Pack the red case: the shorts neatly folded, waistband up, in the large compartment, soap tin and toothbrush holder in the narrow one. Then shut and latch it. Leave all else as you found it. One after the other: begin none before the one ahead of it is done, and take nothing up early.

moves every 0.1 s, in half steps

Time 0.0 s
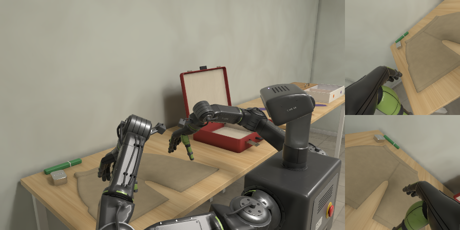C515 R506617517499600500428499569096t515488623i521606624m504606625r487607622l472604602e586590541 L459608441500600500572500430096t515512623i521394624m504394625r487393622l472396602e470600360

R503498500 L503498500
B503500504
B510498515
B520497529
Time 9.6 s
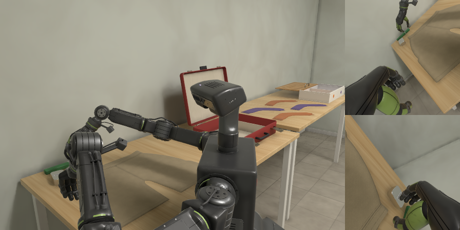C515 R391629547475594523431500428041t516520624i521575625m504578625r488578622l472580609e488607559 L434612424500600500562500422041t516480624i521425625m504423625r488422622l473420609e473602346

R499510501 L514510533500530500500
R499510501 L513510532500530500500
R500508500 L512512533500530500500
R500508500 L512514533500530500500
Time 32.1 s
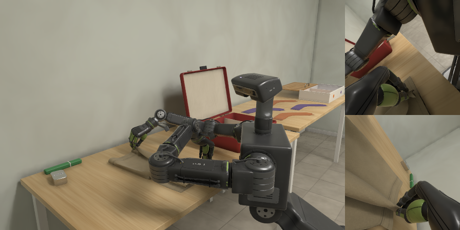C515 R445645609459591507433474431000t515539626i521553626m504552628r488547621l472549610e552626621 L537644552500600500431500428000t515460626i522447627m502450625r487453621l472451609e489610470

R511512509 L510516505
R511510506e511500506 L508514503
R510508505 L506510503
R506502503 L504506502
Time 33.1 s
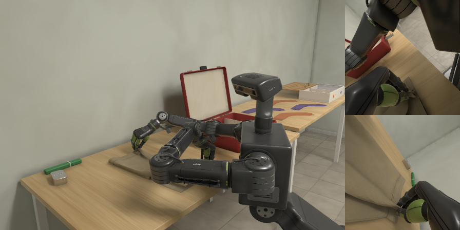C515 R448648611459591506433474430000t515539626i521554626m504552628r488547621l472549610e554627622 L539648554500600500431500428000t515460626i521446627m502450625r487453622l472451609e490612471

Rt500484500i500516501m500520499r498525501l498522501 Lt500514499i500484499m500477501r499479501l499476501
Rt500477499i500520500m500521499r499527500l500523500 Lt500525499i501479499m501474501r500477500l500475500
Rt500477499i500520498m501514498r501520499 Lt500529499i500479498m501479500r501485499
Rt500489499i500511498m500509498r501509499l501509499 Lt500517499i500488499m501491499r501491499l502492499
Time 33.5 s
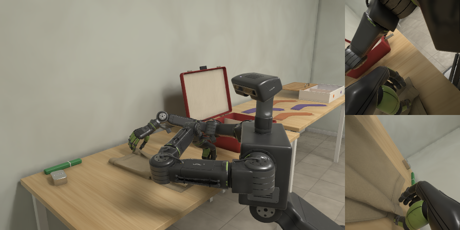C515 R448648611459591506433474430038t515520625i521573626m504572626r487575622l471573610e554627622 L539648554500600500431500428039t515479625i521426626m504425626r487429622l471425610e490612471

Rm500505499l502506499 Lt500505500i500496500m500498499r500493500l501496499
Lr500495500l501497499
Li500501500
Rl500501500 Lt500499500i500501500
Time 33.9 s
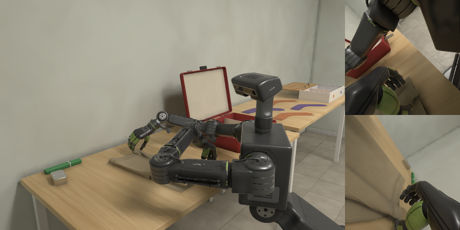C515 R448648611459591506433474430046t515516624i521577625m504577625r487577622l472580609e554627622 L539648554500600500431500428046t515484624i521423625m504422625r487422622l473420609e490612471

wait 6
R504494502 L503496500
R510492507 L508492506
R514486509 L514486509
R515482510 L514482509
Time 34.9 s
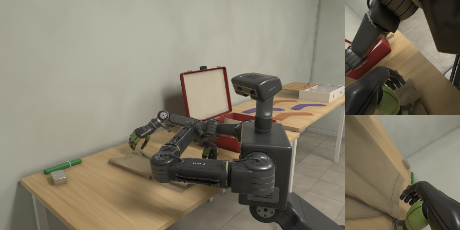C515 R449647613459591506433474431046t515516624i521577625m504577625r487577622l472580609e556626623 L540647555500600500431500428046t515484624i521423625m504422625r487422622l473420609e491611473

R512478510 L511478509
R511474509 L508476509e504474510
R510472507 L508474506e503466506
R510470505 L507472504e504458504
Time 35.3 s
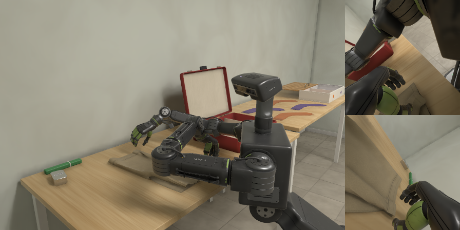C515 R451643615458591506433474430046t515516624i521577625m504577625r487577622l472580609e557624624 L542643558500600500431500428046t515484624i521423625m504422625r487422622l473420609e491606476

R506470503 L506472503e504456502
R504470502 L504472502e506462503
R504468502 L504470502e506468503
R506472500 L503474500e507472504
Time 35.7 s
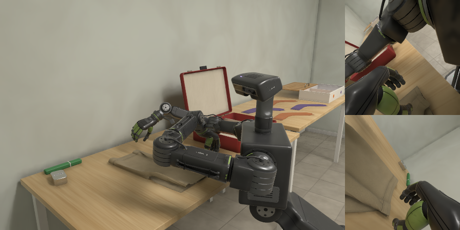C515 R452636616459591506433474430046t515516624i521577625m504577625r487577622l472580609e557621624 L543636559500600500431500428046t515484624i521423625m504422625r487422622l473420609e493597476

R504472499 L501474501e506472500
R501476499 L501476501e506474500
R500480497 L501482499e504484502
Le501492499
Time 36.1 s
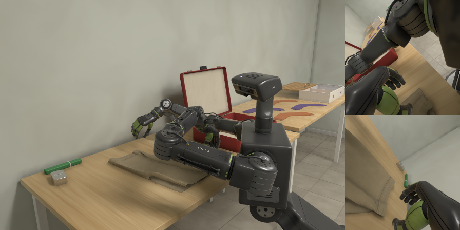C515 R453631617458591506433474430046t515516624i521577625m504577625r487577622l472580609e556619624 L543631559500600500431500428046t515484624i521423625m504422625r487422622l473420609e494592476

R501496499
hold
hold
R502494485504496496500t500488500i500512500m500513500r500513500l500512499 L486486483501486499500
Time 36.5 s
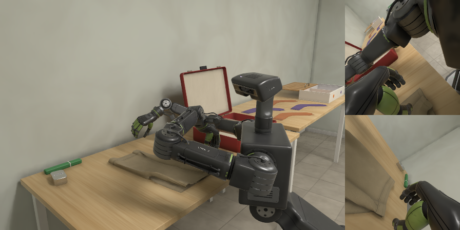C515 R453631617459591506433475430047t515516624i521578625m504577625r487578622l472580609e556619624 L542631559500600500432500427046t515484624i521423625m504422625r487422622l473420609e494591476

R501490472507492490500t500476500i500524500m500522501r500522501l500521495 L472476466500472497500
R500488465508492488500t500477500i500523500m500525501r500526500l500520493 L462474456500468497500
R500488465506492489500t500483498m500518500r500517499 L458474455502466496500
R503488465507492490500i500506498m500509499l500506497 L456476453502466496500
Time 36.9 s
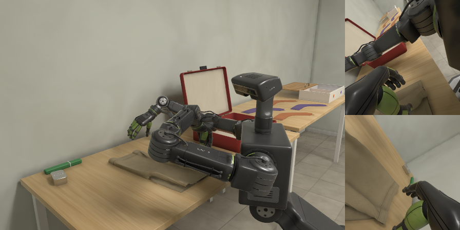C515 R453630610465593509436483425096t515491624i521603625m504603626r487604622l473600605e551616622 L535626551503600501449502414046t515484624i521423625m504422625r487422622l473420609e491587462

R504492463509492489500i500503499 L457478450500468497500
R503490462509492489500l499504498 L454480447500468497500e501482425
R500490459508492488500 L450482446500468497500e506484421
R502490458508492488500 L447484443500468497500e507494422
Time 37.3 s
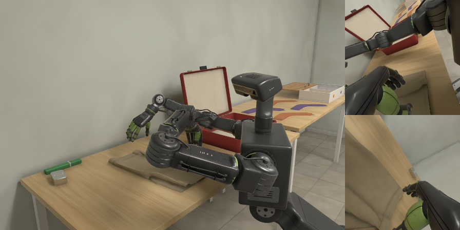C515 R453628601474596513440495420096t515488623i521606624m504606625r487606621l472604602e546613619 L523622538505600503475504403046t515484624i521423625m504422625r487422622l473420609e491583445

R502492455507492490500 L447486440500468497500e511496424
R502492455507492490500 L447486440500468497500e514498421
R502494455508492488500 L444488440500468497500e518502426
R502494455508492488500 L443490438500468497500e521506429
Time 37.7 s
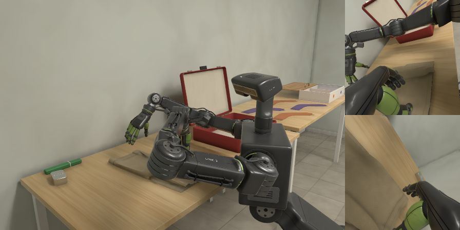C515 R454627592482597517445505417096t515488623i521606624m504607625r487606621l472604602e541610615 L510619525507600505500505400046t515484624i521423625m504422625r487422622l473420609e494583427

R503494453507492490500 L441492437500468497500e522510430
R502492455507494490500 L441492437500468497500e525510433
R502496455508494488500 L444492437500468497500e528510439
R503496453508492488500 L444494437500468497500e528512444
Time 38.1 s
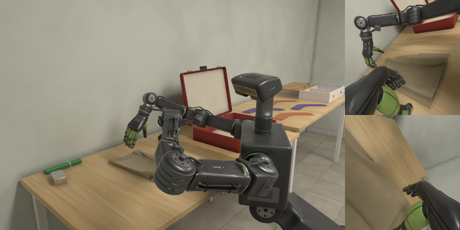C515 R454627583488597522449513415096t515488623i521606624m504607625r487606621l472604602e535607609 L499618513508599507522505403046t515484624i521423625m504422625r487422622l473420609e500586412

R502496452507492490500 L441496437500468497500e529512446
R502496455507492490500 L443496438500468497500
R502498458508492488500 L444496440500468497500
R502498458506492489500 L446498441500468497500
